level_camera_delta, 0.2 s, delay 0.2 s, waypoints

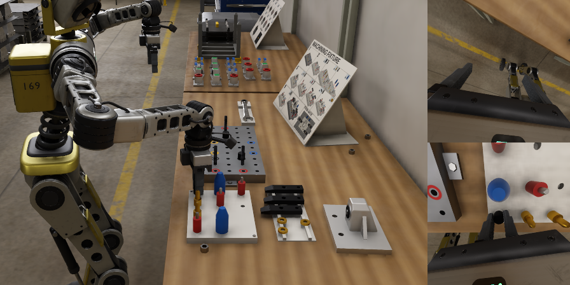R -31 654 1163, 0 100 0, 24 0 -97, 21. L -222 508 1837, 0 100 0, 24 0 -97, 110. Base. Camera 690, 1 41 91, 100 -2 0

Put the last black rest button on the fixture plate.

R501459503500500500479 L501500499
